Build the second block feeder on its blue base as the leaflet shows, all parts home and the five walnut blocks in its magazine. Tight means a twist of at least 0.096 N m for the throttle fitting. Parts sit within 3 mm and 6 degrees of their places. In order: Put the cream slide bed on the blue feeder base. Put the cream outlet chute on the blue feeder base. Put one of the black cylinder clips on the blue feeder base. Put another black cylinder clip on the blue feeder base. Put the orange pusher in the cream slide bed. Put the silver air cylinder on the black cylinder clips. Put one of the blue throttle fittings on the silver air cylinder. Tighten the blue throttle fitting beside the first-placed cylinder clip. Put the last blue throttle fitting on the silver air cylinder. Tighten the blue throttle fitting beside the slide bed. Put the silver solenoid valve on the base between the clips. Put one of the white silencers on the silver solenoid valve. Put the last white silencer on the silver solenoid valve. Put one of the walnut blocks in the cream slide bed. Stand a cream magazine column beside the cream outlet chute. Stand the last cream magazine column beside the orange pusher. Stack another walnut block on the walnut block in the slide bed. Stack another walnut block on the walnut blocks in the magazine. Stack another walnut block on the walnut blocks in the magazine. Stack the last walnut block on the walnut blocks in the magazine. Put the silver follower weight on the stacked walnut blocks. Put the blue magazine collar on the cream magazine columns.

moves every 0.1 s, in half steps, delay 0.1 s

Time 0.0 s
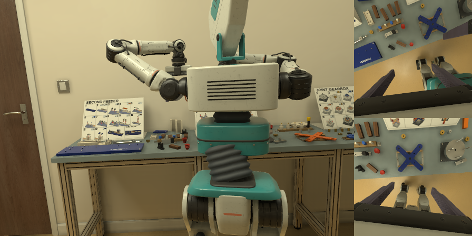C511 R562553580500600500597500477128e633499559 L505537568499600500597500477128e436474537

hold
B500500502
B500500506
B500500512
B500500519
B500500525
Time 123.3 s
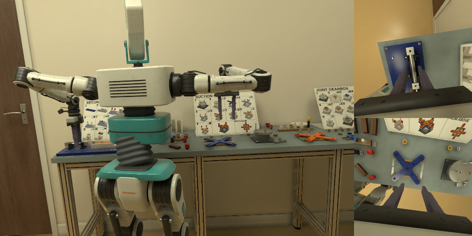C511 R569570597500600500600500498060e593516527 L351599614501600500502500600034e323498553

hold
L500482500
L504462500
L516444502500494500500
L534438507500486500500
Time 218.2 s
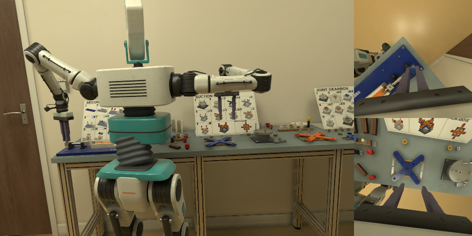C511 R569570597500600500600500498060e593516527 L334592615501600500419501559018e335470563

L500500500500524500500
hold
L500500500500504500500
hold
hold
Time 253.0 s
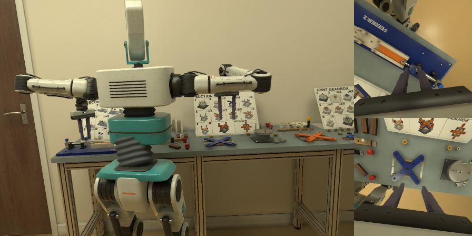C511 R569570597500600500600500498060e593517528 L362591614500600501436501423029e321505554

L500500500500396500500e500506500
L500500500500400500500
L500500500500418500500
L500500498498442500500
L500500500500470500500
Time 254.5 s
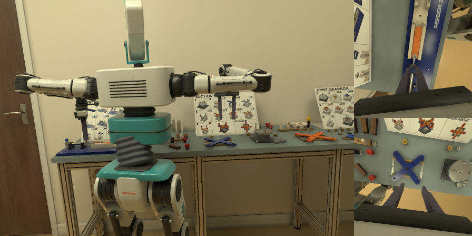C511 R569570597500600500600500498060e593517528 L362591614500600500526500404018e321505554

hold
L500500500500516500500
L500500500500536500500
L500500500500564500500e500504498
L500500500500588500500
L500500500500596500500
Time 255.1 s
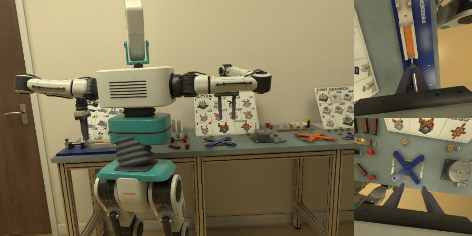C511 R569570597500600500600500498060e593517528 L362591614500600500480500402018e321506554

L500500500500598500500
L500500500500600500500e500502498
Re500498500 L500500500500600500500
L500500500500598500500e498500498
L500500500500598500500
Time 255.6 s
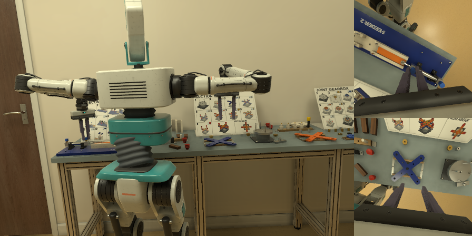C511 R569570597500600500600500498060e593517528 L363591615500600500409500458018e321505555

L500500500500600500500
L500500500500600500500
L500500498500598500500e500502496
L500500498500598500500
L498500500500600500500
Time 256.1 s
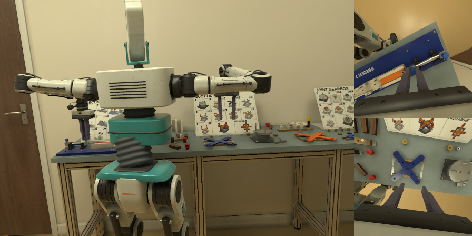C511 R569570597500600500600500498060e593518528 L363591614500600500413500550018e321505555

L498500500500600500500
L498500500500598500500e498502498
L500500498500598500500
L500500498500600500500
L500500498500600500500
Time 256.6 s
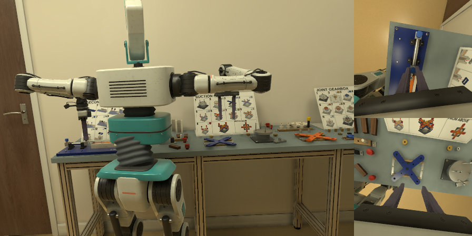C511 R569570597500600500600500498060e593516528 L363591614500600500491500600018e321504555

L500500498500598500500e500502498
Re500504500 L500500500500598500500
L500500500500598500500
L500500500500600500500
L500500500500600500500
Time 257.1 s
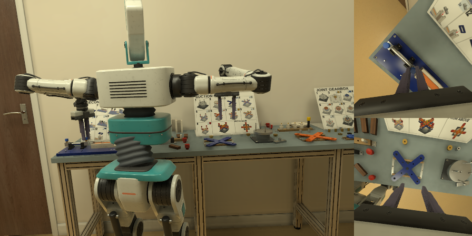C511 R569570597500600500600500498060e593517528 L363591614500600500575500566018e321505554

L500500500500598500500
L500500500500598500500
L500500500500594500500
L500500500500570500500e500504500
L500500500500540500500
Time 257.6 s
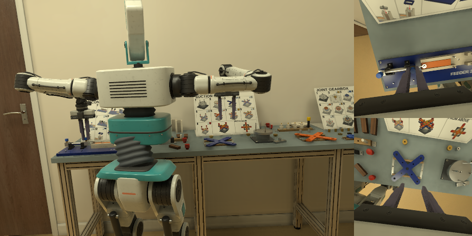C511 R569570597500600500600500498060e593517528 L363591614500600500599500487018e321504554

L500500500500518500500
hold
hold
L500500500500500500514
L500500500500500500511
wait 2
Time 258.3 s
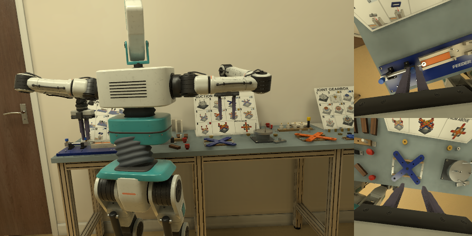C511 R569570597500600500600500498060e593517528 L363591614500600500598500479025e321504554

L500500500500496500500
L500500500500478500500
L500500500500454500500
L500500500500428500500
L500500500500406500500
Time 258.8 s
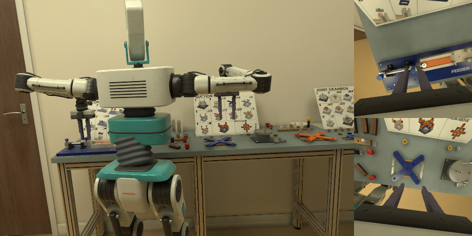C511 R569570597500600500600500498060e593517528 L363591614500600500600500504029e321504554

L500500500500398500500e500506500
L500500500500396500500
L500500500500396500500
L500500500500396500500
L500500500500396500500e498506500
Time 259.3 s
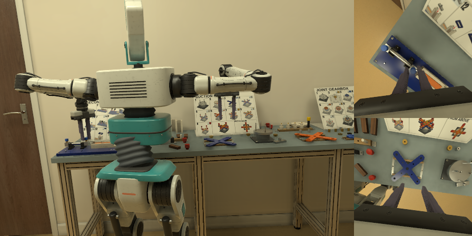C511 R569570597500600500600500498060e593517528 L363591614500600499553501585029e321504555

L500500500500396500500
L500500502500396500500
L500502500500396500500
L500500500500396500500e500504496
L500498500502396500500
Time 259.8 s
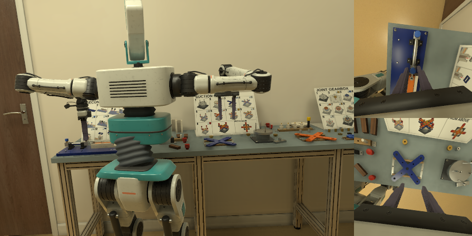C511 R569570597500600500600500498060e593517528 L363591614500600499457501590029e321505555

L500498500502396500500
L500500500500396500500
L500502500500396500500e498504500
L500500500500396500500
L500500500500396500500
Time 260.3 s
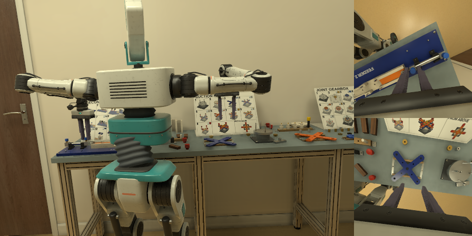C511 R569570597500600500600500498060e593517528 L363591614500600500401500513029e321505555

L500500500500396500500
L500500500500396500500e500506496
L500500500500394500500
L500500500500394500500
L500500500500396500500
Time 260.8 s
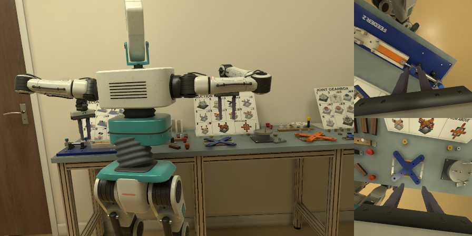C511 R569570597500600500600500498060e593518528 L362591614500600501436500423029e321505554

L500500500500396500500e498504498
L500500500500400500500
L500500500500418500500
L500500498500442500500
L500500500500470500500
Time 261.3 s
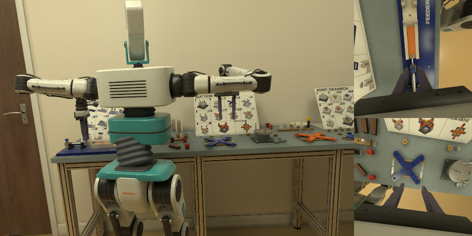C511 R569570597500600500600500498060e593517528 L362591614500600500519501402029e321505554

L500500500500490500500
hold
hold
L500500500500502500471
hold
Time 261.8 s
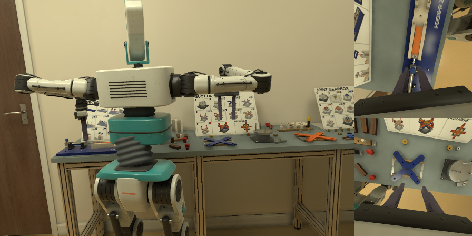C511 R569570597500600500600500498060e593517528 L362591614500600501527501404029e321505554

hold
hold
hold
hold
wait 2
L500500500500516500500
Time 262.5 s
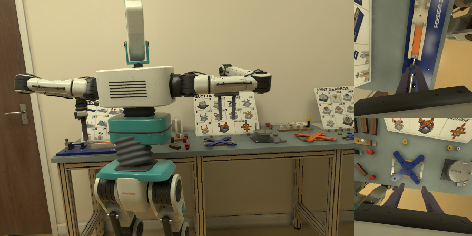C511 R569570597500600500600500498060e593517528 L362591614500600501526501404018e321505554

L500500500500536500500
L500500500500564500500e500504502
L500500500500588500500
L500500500500596500500
L500500498500598500500
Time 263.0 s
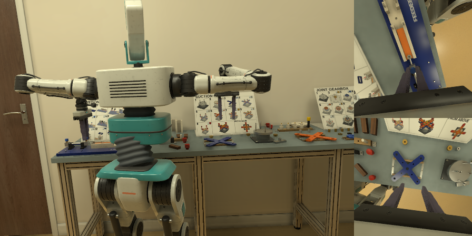C511 R569570597500600500600500498060e593517528 L362591614500600501463501407018e321505554

L500500498500600500500e500504500
L500500498500600500500
L500500498500598500500
L500500498500598500500
L500500498500600500500e500502498
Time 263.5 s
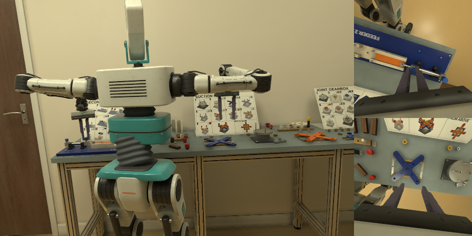C511 R569570597500600500600500498060e593516528 L363591615501600500403501476018e321505555

L500500498500600500500
L500500498500598500500
L500500498500598500500
L500500498500600500500e500502498
L498500500500600500500
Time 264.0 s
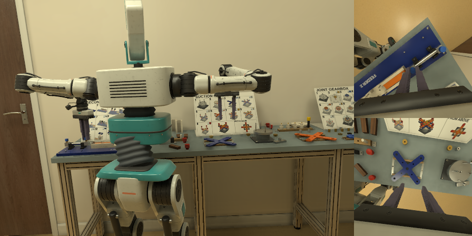C511 R569570597500600500600500498060e593517528 L363591614501600500424501566018e321505555

L498500500500598500500
L498500500500598500500
L498500500500600500500e500502496
L500500500500600500500
L498500500500598500500
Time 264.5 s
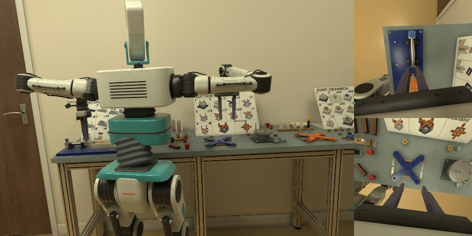C511 R569570597500600500600500498060e593518528 L363591614500600499510501600018e321505555

L498500500500598500500
L498500500500598500500
L498500500500600500500e500502496
Re500496498 L498500500500600500500
L498500500500598500500e498502498
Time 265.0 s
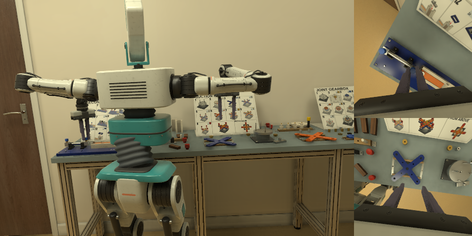C511 R569570597500600500600500498060e593518528 L363591614500600499586501550018e322504555

L500502500500598500500
L500502500500594500500
L500502500500570500500
L500502500500542500500
L500500500500518500500
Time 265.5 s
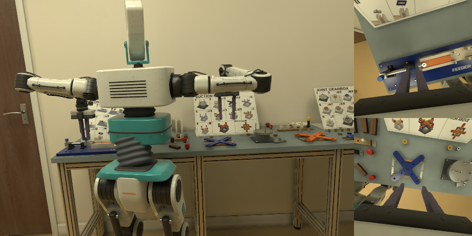C511 R569570597500600500600500498060e593517528 L363591614499600500598501480018e321504555

hold
hold
L500502500500500500505
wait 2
L500500500
hold
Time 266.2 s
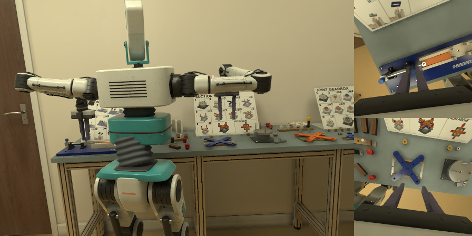C511 R569570597500600500600500498060e593517528 L363591614499600500598501479018e321503555

hold
hold
hold
hold
hold
hold
hold
hold
hold
hold
hold
hold
L500500500500500500515
L500500500500500500511
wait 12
L500500500500486500500
L500500500500462500500
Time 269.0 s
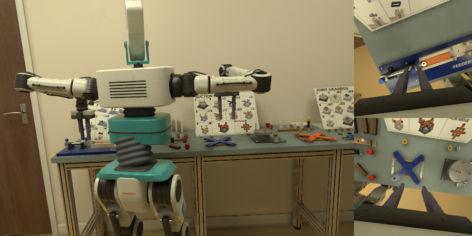C511 R569570597500600500600500498060e593517528 L363591614499600500599501483029e321503555

L500500500500444500500
L500500500500440500500
L500500500500440500500
L500500500500440500500
L500500500500440500500
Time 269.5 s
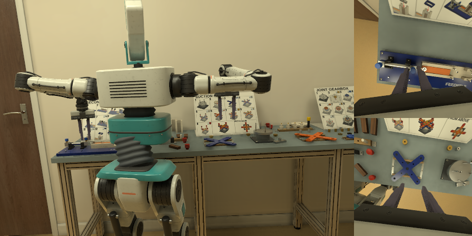C511 R569570597500600500600500498060e593517528 L363591614499600499593501538029e322503555

L500500500500440500500
L500500500500440500500
L500500500500440500500
L500500500500440500500
L500500500500440500500
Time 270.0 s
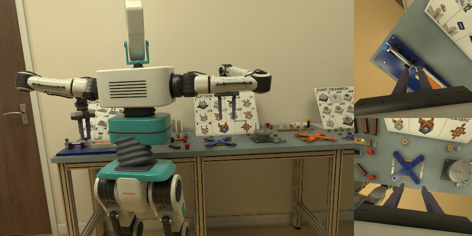C511 R569570597500600500600500498060e593517528 L363591614500600499557501582029e322502556

L500500500500440500500
L502500500500440500500
L502500500500440500500
L500500500502440500500
L500500500502440500500
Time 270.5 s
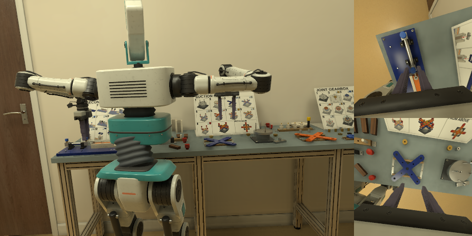C511 R569570597500600500600500498060e593517528 L363591614500600499502501600029e322502556

L500500500500440498500
L500500500500440498500
L500500500500440500500
L500500500500440500500
L500500500500440500500
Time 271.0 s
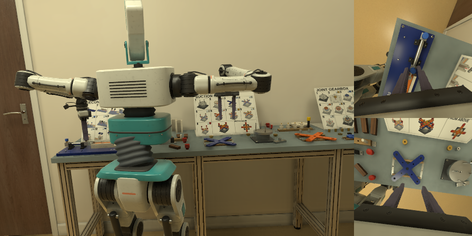C511 R569570597500600500600500498060e593517528 L363591614501600500447501585029e322501555

L500500500500440500500
L500500500500440500500
L500500500500440500500
L500500500500440500500
L502500500500440500500
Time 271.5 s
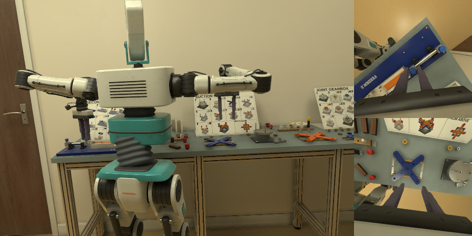C511 R569570597500600500600500498060e593517528 L363591614501600500409501542029e322500555

L502500500500454500500
L500500500500478500500
hold
hold
hold
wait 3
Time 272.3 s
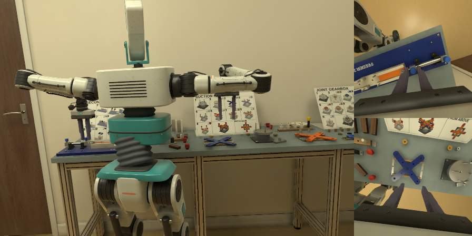C511 R569570597500600500600500498060e593517528 L363591614501600500402501521029e322500556

L500500500500500500495
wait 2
L500500500500500500495
hold
L500500500500500500495
hold
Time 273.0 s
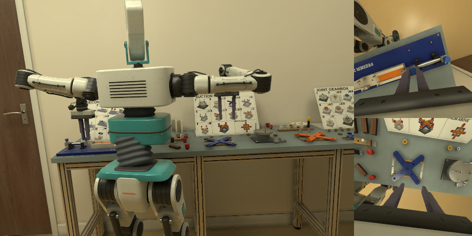C511 R569570597500600500600500498060e593517528 L363591614501600500402501521018e322500556

L500500500500500500495
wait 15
L500500500500508500500
L500500500500520500500
L500500500500528500500
L500500500500530500500
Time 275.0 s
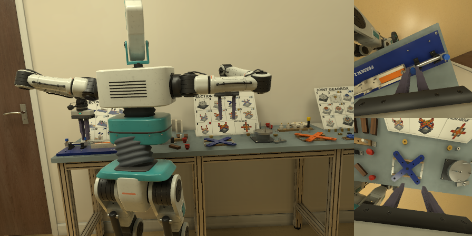C511 R569570597500600500600500498060e593517528 L363591614501600500406501534018e322500556

L500500500500530500500
L500500500500530500500
L500500500500530500500
L500500500500530500500
L500500500500530500500
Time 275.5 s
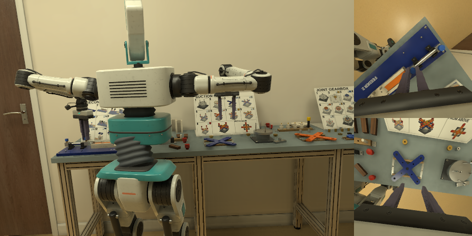C511 R569570597500600500600500498060e593517528 L363591614501600500420501559018e322500556

L500500500500530500500
L500500500500530500500
L502500500500530500500
L502500500500528500500
L502500500500530500500
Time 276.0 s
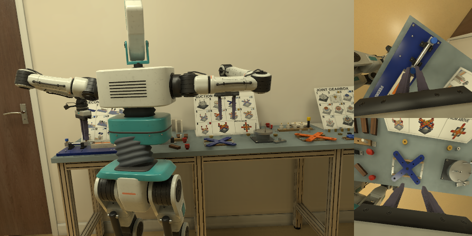C511 R569570597500600500600500498060e593517528 L363591614501600500440501580018e322499556

L500500500500530500500
L500500500500530500500
L500500500500530500500
L500500500500530500500
L500500500500522500500
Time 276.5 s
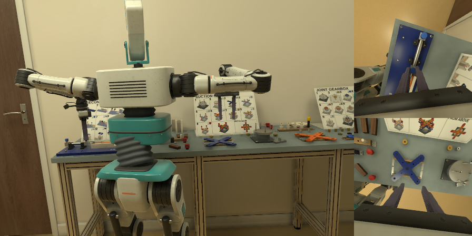C511 R569570597500600500600500498060e593517528 L363591614501600500465501594018e322499556

L500500500500510500500
hold
hold
L500500500500516500500
L500500500500542500500
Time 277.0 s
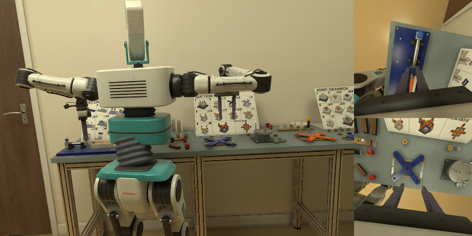C511 R569570597500600500600500498060e593517528 L363591614501600499475501597018e322499556

L500500500500560500500
L500500500500566500500
L500500500500566500500
L500500500500566500500
L500500500500566500500
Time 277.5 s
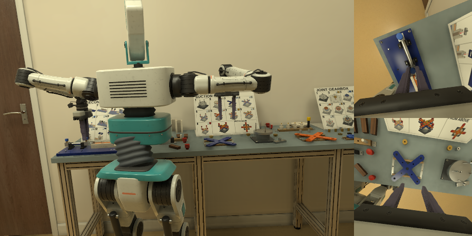C511 R569570597500600500600500498060e593517528 L363591614500600499535501594018e322498557

L500500500500566500500
L500500500500566500500
L500500500500566500500
L500500500500566500500
L500500500500566500500
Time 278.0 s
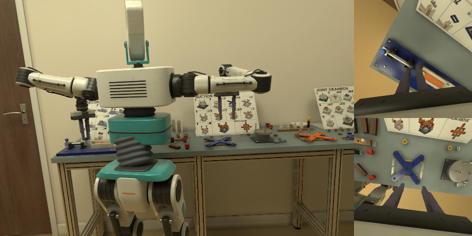C511 R569570597500600500600500498060e593517528 L363591614500600499584501555018e323497557

L500500500500566500500
L500500500500568500500
L500500500500568500500
L500500500500550500500
L500500500500524500500
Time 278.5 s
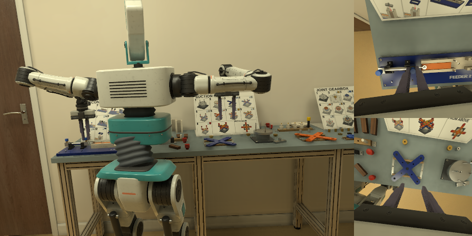C511 R569570597500600500600500498060e593517528 L363591614499600499600501498018e323497557

hold
hold
L500500500500500500514
L500500500500500500511
hold
hold
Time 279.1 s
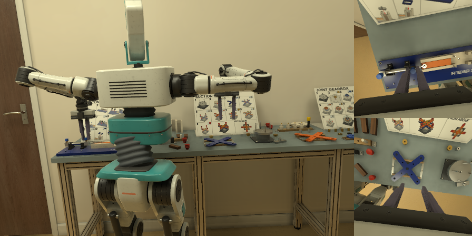C511 R569570597500600500600500498060e593517528 L363591614499600499600501495032e323497557

hold
hold
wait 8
L500500500500486500500
L500500500500462500500
L500500500500444500500
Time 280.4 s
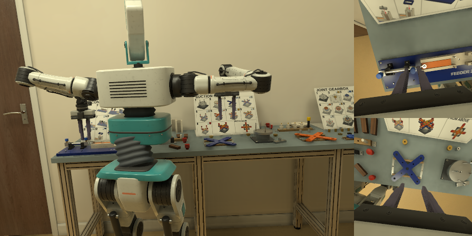C511 R569570597500600500600500498060e593517528 L363591614499600499600501504029e323497557

L500500500500440500500
L500500500500440500500
L500500498500440500500
L500500500500440500500
L500500500500440500500
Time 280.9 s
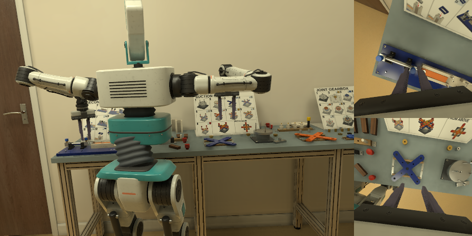C511 R569570597500600500600500498060e593517528 L363591614500600499582501558029e323496557

L500500500500440500500
L500500500500440500500
L500500500500440500500
L500500500500440500500
L502500500500440500500
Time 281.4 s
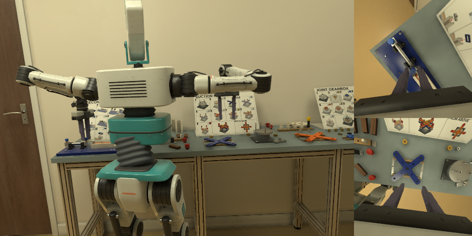C511 R569570597500600500600500498060e593517528 L363591614500600499537501593029e323496558

L502500500500440500500
L500500500500440500500
L500500500502440500500
L500500500502440500500
L500500500500440500500
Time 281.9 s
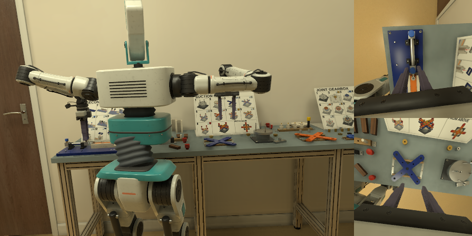C511 R569570597500600500600500498060e593517528 L363591614501600500480500598029e323495558

L500500500500440498500
L500500500500440498500
L500500498500440500500
L500500500500440500500
L500500500500440500500
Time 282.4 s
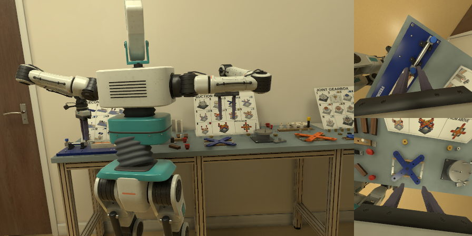C511 R569570597500600500600500498060e593517528 L363591614501600500429501571029e324494557

L500500502500440500500
L500500502500440500500
L500500500500440500500
L500500500500440500500
L500500500500454500500
